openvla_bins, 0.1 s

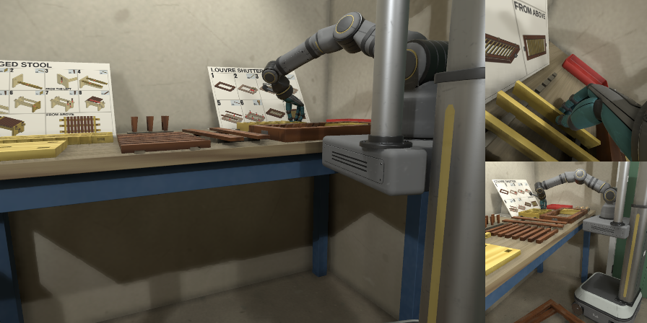R 198 -155 1241, -1 94 34, 94 -11 33, 2, tips 13 33 105, 18 47 106, 3 48 105. Base. Camera 893, -2 -99 -17

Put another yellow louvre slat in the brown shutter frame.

128 126 128 128 128 128 0 128 128 128 128 128 128 128 128 128 128 128 128
